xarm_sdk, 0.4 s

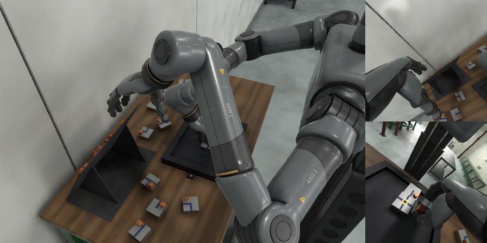R 388 133 76, 0 -1 -100, -100 -1 0, 41, tips 17 18 123, 26 75 125, 6 75 124, -13 42 57. L 493 353 375, 0 0 -100, -100 0 0, 96, tips 17 13 122, 29 -106 123, 6 -107 125, -18 -107 121. Base. Camera 194 770 836, 30 -65 -70, -91 -41 -1
right.set_servo_cartesian([387.5, 132.9, 76.1, 180.0, -0.8, -89.3])
right.set_gripper_position(363)
right.move_thumb(16.6, 18.0, 123.5)
right.move_index(26.1, 75.4, 124.6)
right.move_middle(5.6, 75.5, 124.5)
right.move_ring(-13.5, 42.0, 57.2)
left.set_servo_cartesian([493.0, 353.0, 375.4, 180.0, 0.0, -90.0])
left.set_gripper_position(850)
left.move_thumb(16.8, 12.6, 122.0)
left.move_index(29.1, -106.0, 123.5)
left.move_middle(5.6, -106.9, 124.6)
left.move_ring(-18.0, -107.0, 121.0)
base.move(0.0, 0.0, 0.0)

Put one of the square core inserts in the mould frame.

right.set_servo_cartesian([386.4, 132.8, 47.1, 179.9, -1.1, -89.3])
right.set_gripper_position(234)
right.move_thumb(21.8, 58.1, 109.4)
right.move_index(24.2, 54.6, 119.4)
right.move_middle(5.6, 54.7, 117.3)
right.move_ring(-13.2, 41.2, 57.6)
left.set_servo_cartesian([492.8, 353.0, 375.4, 180.0, 0.0, -90.0])
